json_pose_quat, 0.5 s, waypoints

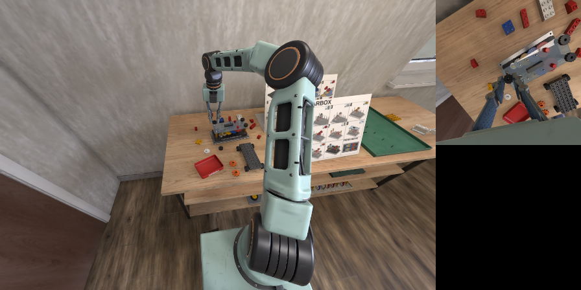R 614 57 124, 1 0 -100, -17 -99 0, 23. Base. Head -8 48. Camera -2 124 604, 66 -9 -74, -14 -99 0
{"arm": {"position": [0.614, 0.057, 0.124], "rotation": [0.001, 0.996, -0.084, 0.004], "gripper": 0.023}, "base": [0.000, 0.000, 0.000], "head": [-0.138, 0.836]}

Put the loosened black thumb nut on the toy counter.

{"arm": {"position": [0.553, 0.043, 0.125], "rotation": [0.001, 0.935, -0.356, 0.001], "gripper": 0.010}, "head": [-0.136, 0.834]}
